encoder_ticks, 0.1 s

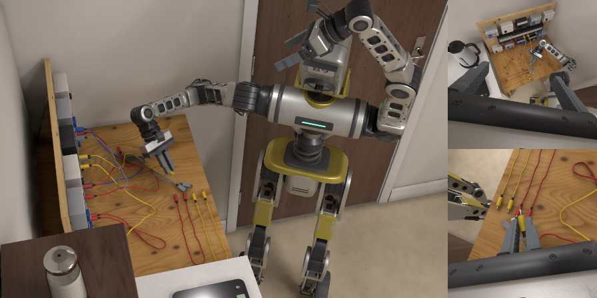R joints -48 36 65 113 99 -100 -79, 188 -446 115, 31 53 -79, 87 -50 0, 12. L joints 155 1 -85 37 -22 93 -25, 273 -103 735, 4 -75 -67, -99 6 -12, 110. Torso joints 473. Base. Camera 1516 1 1646, -69 -14 -71, -24 97 5
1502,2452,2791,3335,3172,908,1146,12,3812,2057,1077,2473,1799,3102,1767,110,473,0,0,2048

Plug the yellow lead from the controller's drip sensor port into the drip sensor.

1470,2437,2928,3417,3188,902,1349,0,3812,2057,1076,2473,1799,3102,1766,110,473,0,0,2048
